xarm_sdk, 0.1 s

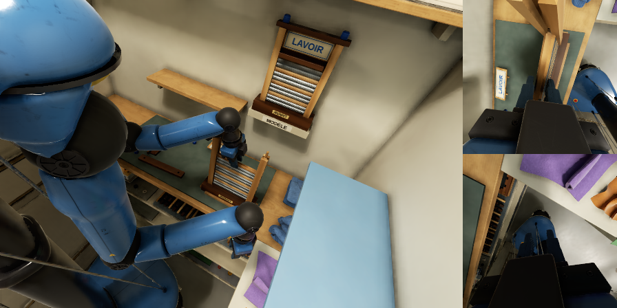R 320 -385 981, 0 0 -100, -58 -82 0, 26. L 518 -186 1108, 29 -10 -95, -93 -27 -26, 24. Base. Camera 39 -481 1696, 59 40 -70, 67 -73 15
right.set_servo_cartesian([320.2, -385.1, 981.4, -179.9, 0.2, -35.2])
right.set_gripper_position(238)
left.set_servo_cartesian([518.3, -186.2, 1108.4, -164.7, -9.7, -76.6])
left.set_gripper_position(219)
base.move(0.0, 0.0, 0.0)

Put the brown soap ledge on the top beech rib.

right.set_servo_cartesian([320.3, -385.2, 981.3, -179.9, 0.2, -35.2])
left.set_servo_cartesian([497.0, -181.0, 1125.9, -163.8, -11.2, -75.2])
left.set_gripper_position(490)
base.move(0.1, 0.1, 0.0)
